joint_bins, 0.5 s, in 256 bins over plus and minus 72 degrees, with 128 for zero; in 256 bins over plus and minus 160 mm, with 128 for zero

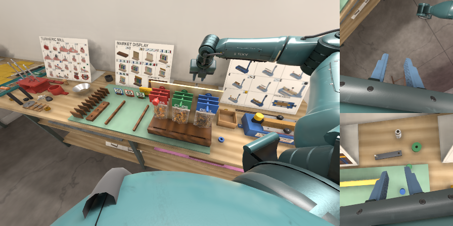R joints 113 61 -116 97 -108 71 -110, 557 -394 170, 43 -24 -87, -49 -87 0, 34. L joints -4 133 18 107 135 -87 -67, 364 339 333, 0 0 -100, -100 3 0, 34. Torso joints 352. Base. Head -23 46. Camera 103 -32 481, 64 -27 -72, -39 -92 0

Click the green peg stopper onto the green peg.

112 131 123 129 112 118 149 79 128 128 128 128 128 128 128 79 128 128 128 128 128 128
